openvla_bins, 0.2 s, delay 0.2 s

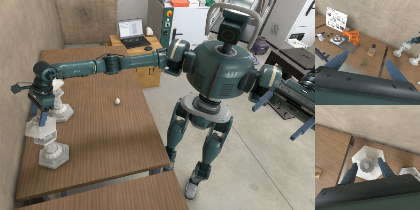R -484 56 817, -35 86 38, -74 -50 44, 60. L 323 43 559, -76 65 -6, -56 -61 56, 110. Base. Camera 1770, 10 -72 -69

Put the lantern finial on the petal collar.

132 113 119 128 128 128 139 128 128 128 152 107 131 255 128 128 128
